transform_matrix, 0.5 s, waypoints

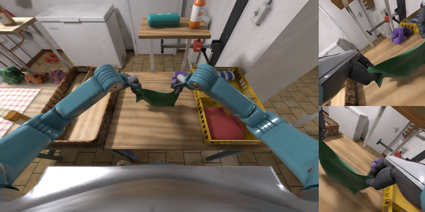R 494 -91 149, 0 17 -98, 100 0 0, 1, tips 16 40 123, 22 58 125, 5 56 124. L 494 114 149, 0 -18 -98, -100 0 0, 2, tips 17 -39 123, 21 -55 124, 4 -57 123. Base. Head 0 57. Camera 127 0 581, 54 0 -84, 0 -100 0
right matrix: 0.002 1.000 -0.004 0.494 0.985 -0.001 0.175 -0.091 0.175 -0.004 -0.985 0.149; gripper: 0.001; thumb: 0.016 0.040 0.123; index: 0.022 0.058 0.125; middle: 0.005 0.056 0.124
left matrix: 0.002 -1.000 0.002 0.494 -0.984 -0.002 -0.180 0.114 0.180 -0.001 -0.984 0.149; gripper: 0.002; thumb: 0.017 -0.039 0.123; index: 0.021 -0.055 0.124; middle: 0.004 -0.057 0.123
base: 0.000 0.000 0.000
head: 0.001 1.000

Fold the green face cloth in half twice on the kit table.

right matrix: 0.002 1.000 -0.004 0.497 0.984 -0.001 0.179 -0.093 0.179 -0.004 -0.984 0.145; gripper: 0.000; thumb: 0.017 0.055 0.117; index: 0.021 0.045 0.120; middle: 0.004 0.053 0.123
left matrix: 0.002 -1.000 0.002 0.497 -0.973 -0.002 -0.231 0.117 0.231 -0.001 -0.973 0.142; gripper: 0.000; thumb: 0.017 -0.052 0.117; index: 0.020 -0.046 0.121; middle: 0.004 -0.055 0.123
